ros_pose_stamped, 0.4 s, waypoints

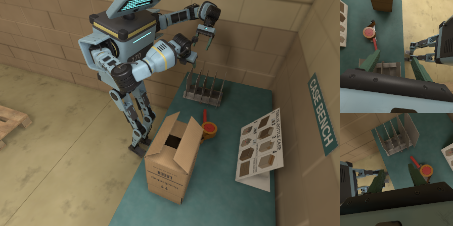R 436 -2 472, -1 57 -82, 100 0 -1, 60. L 404 218 478, -1 -57 -82, -100 1 0, 80. Base. Camera 830 -899 1070, -34 61 -72, 85 52 4
right_pose: {position: {x: 0.4359, y: -0.0022, z: 0.4723}, orientation: {x: -0.677, y: -0.673, z: -0.208, w: 0.214}}
right_gripper: {position: 0.0596}
left_pose: {position: {x: 0.4039, y: 0.2175, z: 0.4779}, orientation: {x: 0.672, y: -0.679, z: 0.207, w: 0.212}}
left_gripper: {position: 0.0801}
base: {forward: 0.0000, left: 0.0000, turn_left: 0.000}

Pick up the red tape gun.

right_pose: {position: {x: 0.4359, y: -0.0026, z: 0.4724}, orientation: {x: -0.676, y: -0.673, z: -0.208, w: 0.215}}
left_pose: {position: {x: 0.4038, y: 0.2171, z: 0.4781}, orientation: {x: 0.672, y: -0.679, z: 0.208, w: 0.212}}
base: {forward: -0.0103, left: 0.0508, turn_left: -0.020}
